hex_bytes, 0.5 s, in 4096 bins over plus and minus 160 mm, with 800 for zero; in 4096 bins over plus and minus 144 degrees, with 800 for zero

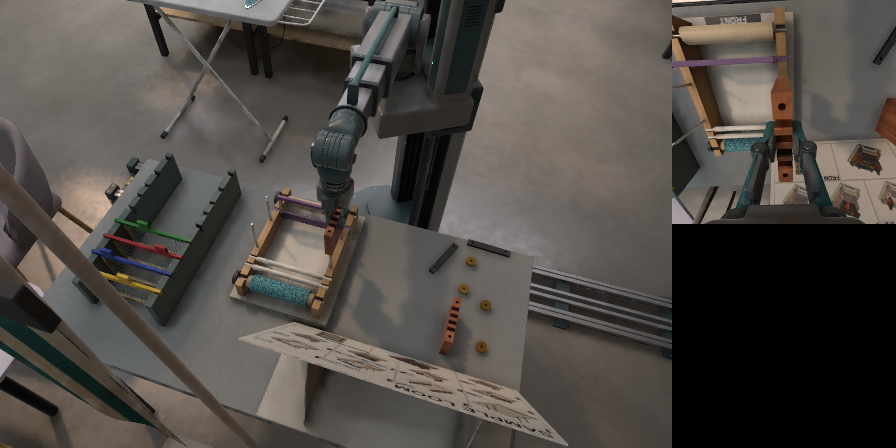R -7 898 668, 1 100 0, 95 -1 -32, 18. Base. Camera 1109, -1 81 59, 100 1 0

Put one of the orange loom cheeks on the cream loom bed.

80A7FEB0E800800800FFF800800800
